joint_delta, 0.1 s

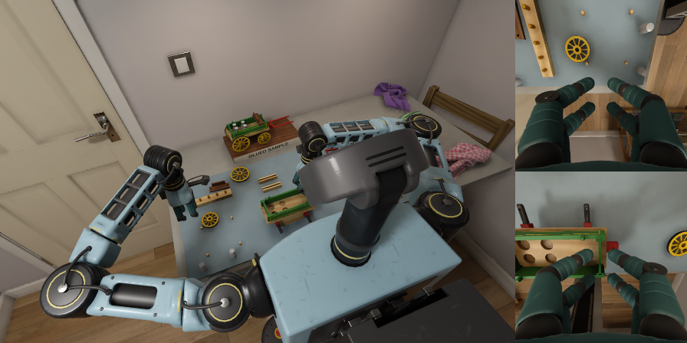R joints 90 39 -82 120 -85 99 -9, 372 -97 941, -2 -2 -100, 0 -100 2, 17, tips 19 -17 131, 19 16 131, -19 16 131, -19 -16 131. L joints 112 73 -98 118 -78 99 -136, 402 297 985, 0 0 -100, -100 2 0, 15, tips 19 15 131, 19 -16 131, -19 -16 131, -19 16 131. Torso joints 627. Base. Camera -100 190 1629, 66 -16 -74, -33 -94 -8

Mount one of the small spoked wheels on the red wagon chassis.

R504584503547502499488557t500469500i500532500m500532500r500468500 L502499501500502502501500t500501500m500500500r500500500 T498 B500500500
